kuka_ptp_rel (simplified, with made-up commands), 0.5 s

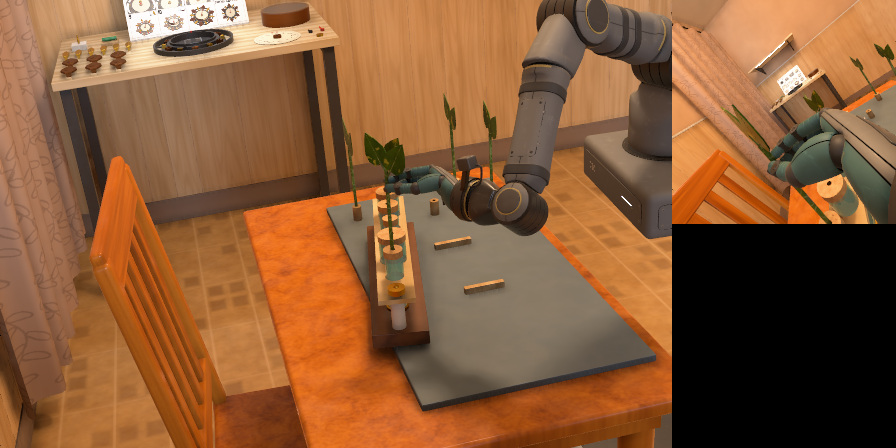R joints -25 57 21 84 79 -99 45, 569 154 255, 97 -24 -7, -24 -97 1, 2, tips 12 33 104, 18 48 105, 3 48 105. Torso joints 573. Base. Camera 752 1483 845, -6 -90 -43, -99 12 -11

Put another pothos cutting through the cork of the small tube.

PTP_REL {A1 -0.73, A2 4.34, A3 -0.71, A4 -2.38, A5 -0.53, A6 0.08, A7 1.99}
GRIP(0.0)
